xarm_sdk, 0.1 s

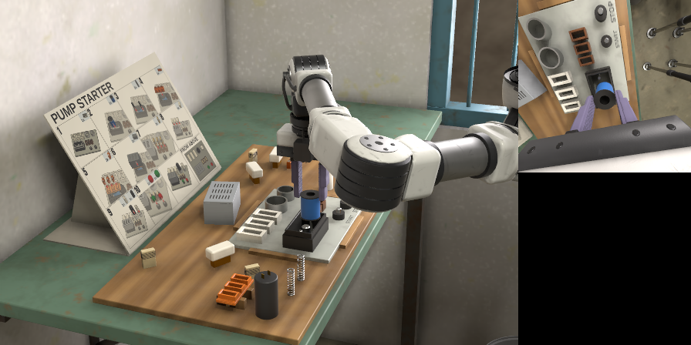R 624 57 115, -1 0 -100, -99 -16 1, 37. Camera -35 1311 791, 48 -78 -41, -86 -51 -3
arm.set_servo_cartesian([624.3, 56.7, 115.2, 179.5, -0.1, -80.9])
arm.set_gripper_position(284)

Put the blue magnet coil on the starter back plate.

arm.set_servo_cartesian([627.4, 59.9, 115.2, 179.5, -0.1, -80.9])
arm.set_gripper_position(214)
